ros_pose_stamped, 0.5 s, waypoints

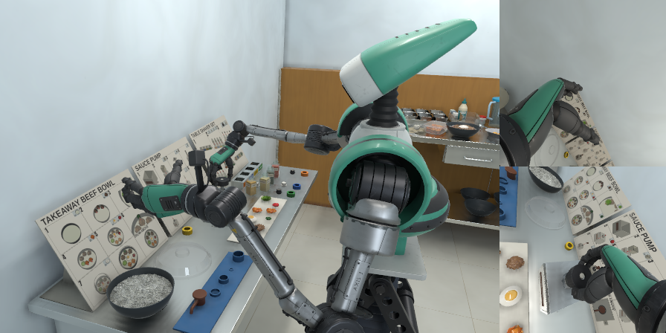R 550 -447 169, -1 1 -100, 68 73 0, 46, tips 14 13 124, 24 75 125, 6 75 125, -10 43 56, -22 42 51. L 478 248 471, 56 -83 10, -81 -51 28, 96, tips 15 12 123, 21 -106 124, 4 -106 125, -13 -107 122, -28 -104 102. Base. Camera 83 987 797, 22 -91 -35, -97 -24 1
right_pose: {position: {x: 0.5502, y: -0.4465, z: 0.1689}, orientation: {x: -0.367, y: -0.930, z: -0.002, w: 0.007}}
right_gripper: {position: 0.0464}
right_thumb: {thumb_x: 0.0143, thumb_y: 0.0133, thumb_z: 0.1243}
right_index: {index_x: 0.0236, index_y: 0.0747, index_z: 0.1253}
right_middle: {middle_x: 0.0057, middle_y: 0.0748, middle_z: 0.1252}
right_ring: {ring_x: -0.0097, ring_y: 0.0427, ring_z: 0.0559}
right_little: {little_x: -0.0219, little_y: 0.0416, little_z: 0.0505}
left_pose: {position: {x: 0.4779, y: 0.2478, z: 0.4711}, orientation: {x: 0.633, y: -0.227, z: 0.596, w: 0.438}}
left_gripper: {position: 0.0960}
left_thumb: {thumb_x: 0.0151, thumb_y: 0.0120, thumb_z: 0.1231}
left_index: {index_x: 0.0211, index_y: -0.1057, index_z: 0.1242}
left_middle: {middle_x: 0.0040, middle_y: -0.1062, middle_z: 0.1253}
left_ring: {ring_x: -0.0126, ring_y: -0.1069, ring_z: 0.1215}
left_little: {little_x: -0.0281, little_y: -0.1044, little_z: 0.1022}
base: {forward: 0.0000, left: 0.0000, turn_left: 0.000}

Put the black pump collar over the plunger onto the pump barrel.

right_pose: {position: {x: 0.5497, y: -0.4471, z: 0.1549}, orientation: {x: -0.367, y: -0.930, z: -0.002, w: 0.007}}
right_gripper: {position: 0.0316}
right_thumb: {thumb_x: 0.0152, thumb_y: 0.0323, thumb_z: 0.1213}
right_index: {index_x: 0.0225, index_y: 0.0643, index_z: 0.1235}
right_middle: {middle_x: 0.0064, middle_y: 0.0653, middle_z: 0.1223}
right_ring: {ring_x: -0.0098, ring_y: 0.0429, ring_z: 0.0556}
right_little: {little_x: -0.0216, little_y: 0.0416, little_z: 0.0505}
left_pose: {position: {x: 0.4778, y: 0.2478, z: 0.4712}, orientation: {x: 0.633, y: -0.227, z: 0.596, w: 0.438}}
base: {forward: -0.0001, left: 0.0000, turn_left: 0.000}
